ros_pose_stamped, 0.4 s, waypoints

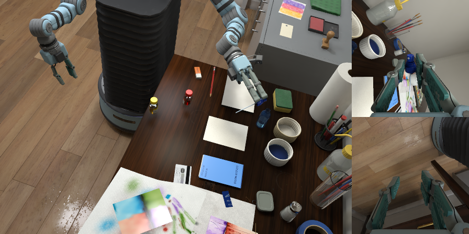R 504 -126 719, 0 26 -97, -91 39 11, 44. L 509 607 934, 73 66 -15, 33 -16 93, 22. Camera 1280 483 1712, -60 -11 -79, -31 95 11
right_pose: {position: {x: 0.5036, y: -0.1263, z: 0.7187}, orientation: {x: -0.541, y: 0.831, z: 0.110, w: 0.072}}
right_gripper: {position: 0.0439}
left_pose: {position: {x: 0.5089, y: 0.6073, z: 0.9338}, orientation: {x: 0.420, y: 0.630, z: 0.633, w: 0.160}}
left_gripper: {position: 0.0218}

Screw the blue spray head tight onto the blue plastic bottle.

right_pose: {position: {x: 0.5037, y: -0.1265, z: 0.7188}, orientation: {x: -0.541, y: 0.831, z: 0.109, w: 0.072}}
left_pose: {position: {x: 0.4776, y: 0.6379, z: 0.9435}, orientation: {x: 0.575, y: 0.446, z: 0.682, w: -0.065}}
left_gripper: {position: 0.0000}
